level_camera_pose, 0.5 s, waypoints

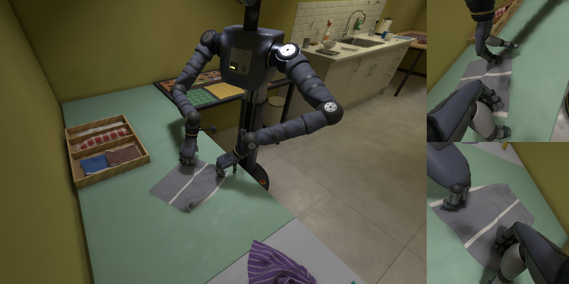R -88 716 760, 5 98 18, -27 19 -94, 66, tips 10 -26 116, 21 54 125, 4 55 125, -13 57 122, -28 77 110. L 68 717 697, 5 100 4, 100 -5 5, 36, tips 14 -3 124, 21 -54 125, 4 -54 125, -12 -56 122, -28 -76 109. Base. Camera 732, 1 61 79, 100 -2 0
R478679440505598518473519406066t500500500i500500500m500500500r500500500l500500500 L517679424505600504600495505036t500500500i500500500m500500500r500500500l500500500 B500500500

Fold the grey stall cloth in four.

R484680450506598517465518408067t500499499i500502500m501501500l500501500 L520680428505600504600495501037i500499500m500498501
